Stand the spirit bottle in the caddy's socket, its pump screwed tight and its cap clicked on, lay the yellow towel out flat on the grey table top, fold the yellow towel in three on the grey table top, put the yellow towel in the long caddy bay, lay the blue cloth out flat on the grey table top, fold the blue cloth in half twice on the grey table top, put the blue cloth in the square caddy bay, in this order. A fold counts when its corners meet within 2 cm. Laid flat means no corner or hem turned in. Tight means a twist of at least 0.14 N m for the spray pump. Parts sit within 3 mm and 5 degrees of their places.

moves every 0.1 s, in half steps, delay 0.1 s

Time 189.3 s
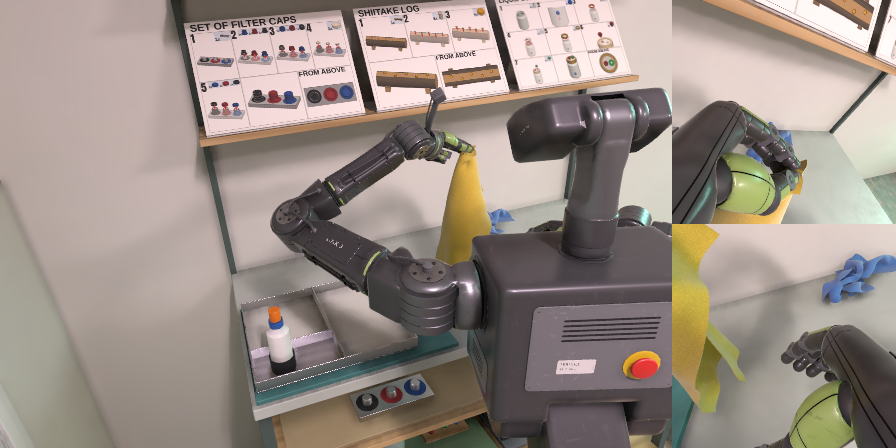C524 R610631486421561503504500600083t515497624i521595625m504596625r488597621l473595607e704629415 L575569505588543519521500402000t517454622i522445625m506445624r490457556l478458551e474585449

hold
hold
hold
Ri500502500r500499500
Rt500497500i501505500m501503500r500484499l500496501
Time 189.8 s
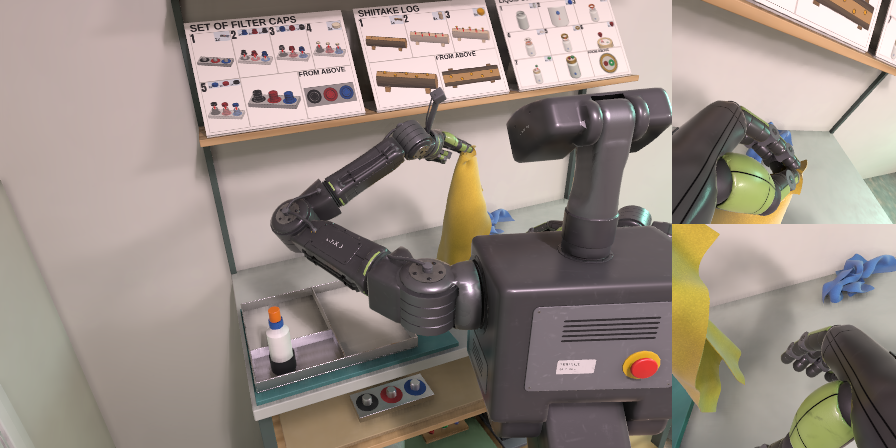C524 R610631486421561503504500600083t515497624i521596625m504596625r488597621l473595607e704629415 L575569505588543519521500402000t517454622i522445625m506445624r490457556l478458551e474585449

Rt500493500i502508500m502506501r500456484l503470501
Rt500492499i502507499m502509500r502448459l507448482
Rt500494499i502505499m502507500r502466452l506453457
Rr502488466l505478455
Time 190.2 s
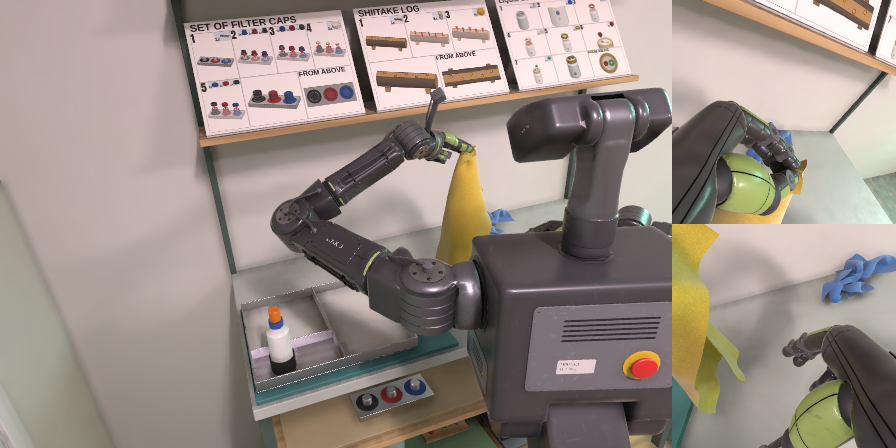C524 R610631486421561503504500600096t515490623i523605625m506604626r489545592l476548599e704629415 L575569505588543519521500402000t517454622i522445625m506445624r490457556l478458551e474585449

Rr501498487l501497474
Rr500500497l500501492
Rr500500498l500500498
Rr500500498l500500498
